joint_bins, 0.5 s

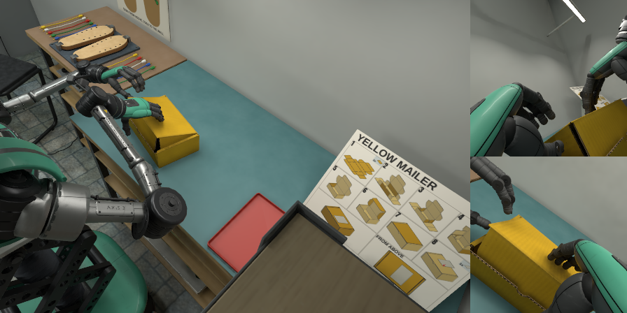R joints 56 28 -66 127 16 -102 76, 432 -5 123, 15 6 -99, 99 -5 15, 90, tips 15 -5 124, 21 100 125, 4 100 125, -12 100 122, -28 99 105. L joints 17 28 -7 90 125 -63 -68, 499 122 132, 14 -89 -44, -39 36 -84, 32, tips 15 -20 124, 21 -67 125, 4 -67 125, -12 -65 121, -27 -66 109. Torso joints 273. Base. Camera 73 -651 826, 52 38 -76, 68 -73 10

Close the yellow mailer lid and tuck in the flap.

126 129 126 128 125 130 129 233 128 128 128 128 127 128 128 127 128 128 128 128 128 128 128 133 136 136 124 133 119 135 60 128 124 128 128 128 128 128 129 128 128 128 128 128 128 128 128 128 128 128
